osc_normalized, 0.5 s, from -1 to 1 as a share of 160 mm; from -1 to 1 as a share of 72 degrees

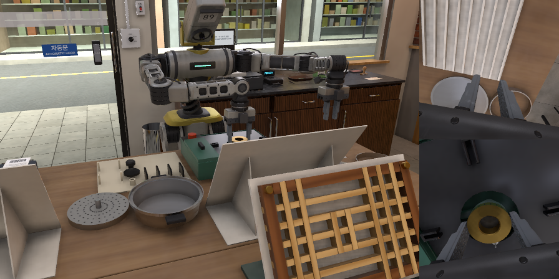R 410 53 83, 1 0 -100, 1 100 0, 66. L 474 416 154, 1 0 -100, 1 100 0, 30. Base. Camera 1559 -443 564, -89 29 -36, 31 95 -1

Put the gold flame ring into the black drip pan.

[0.002, 0.001, -0.019, 0.000, 0.000, 0.000, -0.10, 0.000, 0.000, 0.000, 0.000, 0.000, 0.000, 0.45, 0.000, 0.000, 0.000]
